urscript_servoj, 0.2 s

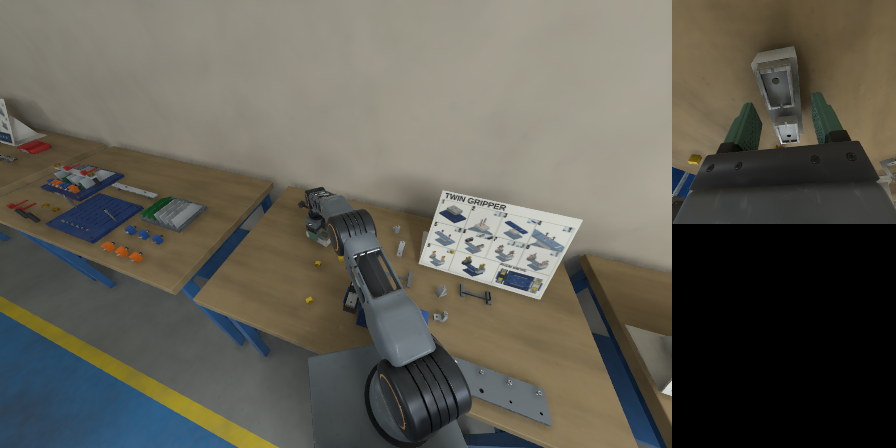R joints -11 70 49 0 61 -36, 667 114 48, 0 0 -100, 72 -69 0, 63. Torso joints 585. Base. Head -10 46. Camera 19 153 763, 68 -12 -72, -17 -98 0
servoj([-0.1839, 1.2304, 0.8537, 0.0034, 1.0582, -0.6258])
rq_move(85)
set_torso([0.585])
set_base([0.000, 0.000, 0.0000])
set_head([-0.1746, 0.8033])

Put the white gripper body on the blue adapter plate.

servoj([-0.1843, 1.2644, 0.8351, 0.0030, 1.0418, -0.6256])
set_base([0.000, 0.000, -0.0002])
set_head([-0.1722, 0.8035])
